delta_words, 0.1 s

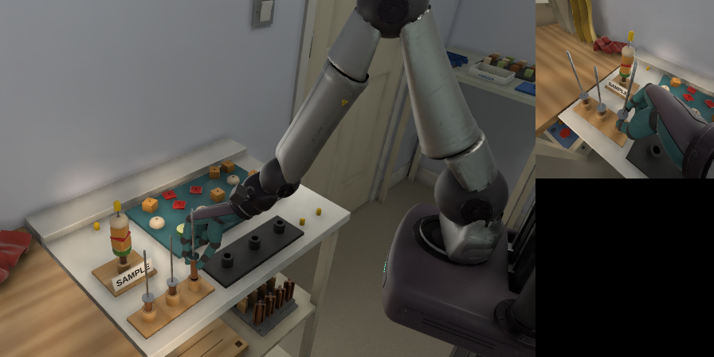R -86 631 652, -21 88 -42, -89 0 45, 2, tips 15 34 124, 16 58 125, 7 44 63, -10 41 56, -22 41 51. Camera 710, 5 55 83, 100 -9 0

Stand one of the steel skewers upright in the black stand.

R right 9 up 22 away 11 cw 1 close 2t502511497i502490496m500501499r500502499l500501499
